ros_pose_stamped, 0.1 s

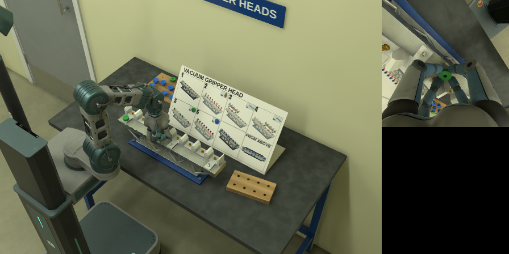R 332 -203 143, 11 8 -99, 1 100 8, 26, tips 0 -22 157, 22 0 156, 0 23 157, -23 0 157. Base. Camera -648 -1170 1579, 55 44 -71, 60 -80 -3
pose: {position: {x: 0.3320, y: -0.2032, z: 0.1434}, orientation: {x: 0.006, y: 0.998, z: 0.039, w: 0.057}}
gripper: {position: 0.0257}
thumb: {thumb_x: 0.0000, thumb_y: -0.0219, thumb_z: 0.1565}
index: {index_x: 0.0215, index_y: 0.0000, index_z: 0.1562}
middle: {middle_x: 0.0000, middle_y: 0.0228, middle_z: 0.1565}
ring: {ring_x: -0.0228, ring_y: 0.0000, ring_z: 0.1566}
base: {forward: 0.0000, left: 0.0000, turn_left: 0.000}

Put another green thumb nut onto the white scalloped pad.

pose: {position: {x: 0.3319, y: -0.2032, z: 0.1435}, orientation: {x: 0.006, y: 0.998, z: 0.039, w: 0.057}}
gripper: {position: 0.0286}
thumb: {thumb_x: 0.0000, thumb_y: -0.0232, thumb_z: 0.1564}
index: {index_x: 0.0230, index_y: 0.0000, index_z: 0.1562}
middle: {middle_x: 0.0000, middle_y: 0.0241, middle_z: 0.1564}
ring: {ring_x: -0.0241, ring_y: 0.0000, ring_z: 0.1565}
base: {forward: 0.0001, left: 0.0000, turn_left: 0.000}
